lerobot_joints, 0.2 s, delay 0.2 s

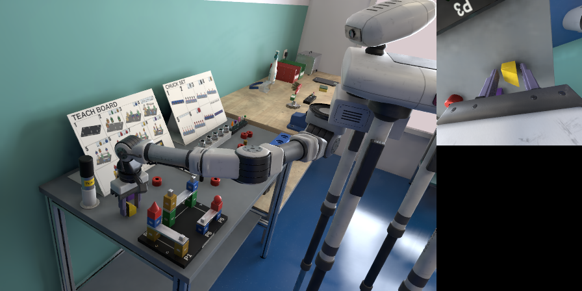R joints -69 94 100 70 83 81 16, 762 350 903, 0 0 -100, 29 96 0, 46. Torso joints 677. Base. Camera 292 1009 1579, 26 -85 -47, -93 -35 12
{"j1.pos": -68.6, "j2.pos": 93.6, "j3.pos": 100.1, "j4.pos": 70.4, "j5.pos": 83.1, "j6.pos": 81.5, "j7.pos": 16.1, "grip.pos": 42, "t1.pos": 677.1, "forward.pos": 0.0, "left.pos": 0.0, "turn_left.pos": 0.0}

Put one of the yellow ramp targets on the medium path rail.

{"j1.pos": -68.6, "j2.pos": 93.3, "j3.pos": 100.2, "j4.pos": 70.5, "j5.pos": 83.3, "j6.pos": 81.2, "j7.pos": 16.5, "grip.pos": 5, "t1.pos": 677.1, "forward.pos": 0.0, "left.pos": 0.0, "turn_left.pos": 0.0}
